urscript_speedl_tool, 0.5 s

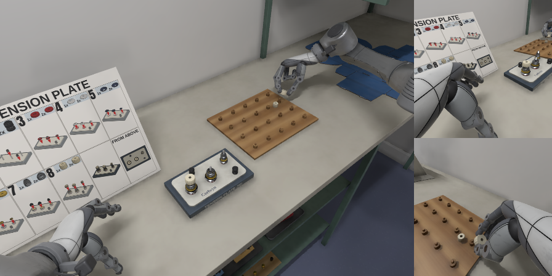R 252 553 833, -28 89 -37, -83 -4 55, 16, tips 16 33 134, 26 63 135, 6 67 135, -11 47 60. L -205 523 278, 38 89 26, 31 14 -94, 104, tips 9 10 133, 25 -112 135, 6 -113 135, -11 -113 131. Base. Camera 601, -3 68 73, 100 4 0

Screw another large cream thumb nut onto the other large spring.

speedl(in_tool([0.064, 0.008, 0.001, 0.06, -0.34, -0.23]), a=5) # right
rq_move(253) # right
set_thumb([-0.002, -0.005, 0.002]) # right
set_index([-0.001, 0.002, 0.000]) # right
set_middle([0.000, 0.000, 0.000]) # right
set_ring([0.000, -0.003, 0.006]) # right
speedl(in_tool([0.000, 0.000, 0.000, 0.00, 0.00, 0.00]), a=5) # left
rq_move(0) # left
set_thumb([0.000, 0.000, 0.000]) # left
set_index([0.000, 0.000, 0.000]) # left
set_middle([0.000, 0.000, 0.000]) # left
set_ring([0.000, 0.000, 0.000]) # left
set_base([0.000, 0.000, 0.000])
